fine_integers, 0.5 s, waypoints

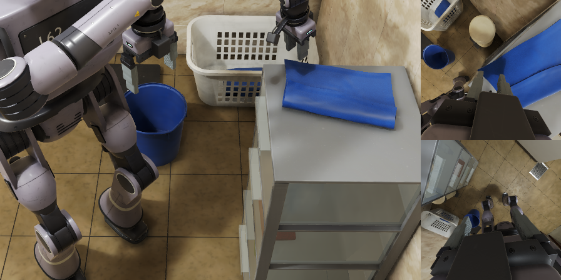R 336 62 440, 0 0 -100, 0 -100 0, 94. L 402 497 283, 3 24 -97, 99 -14 -1, 34. Camera 1005 -475 1258, -43 47 -77, 71 70 3
33591,6172,43960,-31412,-1,-6,9400,40228,49693,28334,-22356,-19439,-2717,3378

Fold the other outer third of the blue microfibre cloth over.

33598,6169,43964,-31411,-2,-16,9400,39441,50374,28309,-21553,-20225,-2560,3378
